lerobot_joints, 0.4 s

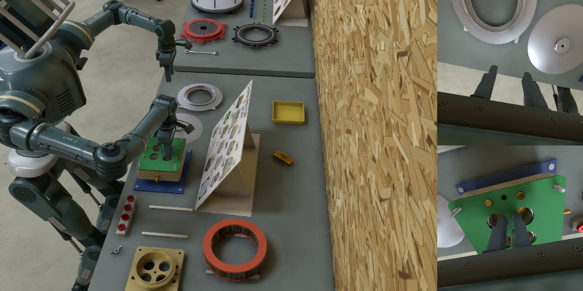R joints 82 18 -91 93 -96 87 -104, 433 -20 921, -4 0 -100, 0 -100 0, 14. L joints 62 78 -59 118 87 -95 38, 373 361 982, 0 0 -100, 0 -100 0, 43. Torso joints 418. Base. Camera 743 -1135 2019, -8 72 -68, 99 10 -1
{"right_j1.pos": 81.8, "right_j2.pos": 17.8, "right_j3.pos": -91.3, "right_j4.pos": 93.2, "right_j5.pos": -95.7, "right_j6.pos": 87.3, "right_j7.pos": -104.2, "right_grip.pos": 13, "left_j1.pos": 61.9, "left_j2.pos": 78.2, "left_j3.pos": -59.3, "left_j4.pos": 117.9, "left_j5.pos": 86.6, "left_j6.pos": -95.4, "left_j7.pos": 37.9, "left_grip.pos": 39, "t1.pos": 417.9, "forward.pos": 0.0, "left.pos": 0.0, "turn_left.pos": 0.0}

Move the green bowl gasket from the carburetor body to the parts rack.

{"right_j1.pos": 82.1, "right_j2.pos": 17.8, "right_j3.pos": -91.0, "right_j4.pos": 93.3, "right_j5.pos": -95.4, "right_j6.pos": 87.7, "right_j7.pos": -104.2, "right_grip.pos": 12, "left_j1.pos": 61.9, "left_j2.pos": 78.2, "left_j3.pos": -59.3, "left_j4.pos": 117.9, "left_j5.pos": 86.6, "left_j6.pos": -95.4, "left_j7.pos": 37.9, "left_grip.pos": 39, "t1.pos": 417.9, "forward.pos": 0.0, "left.pos": 0.0, "turn_left.pos": 0.0}
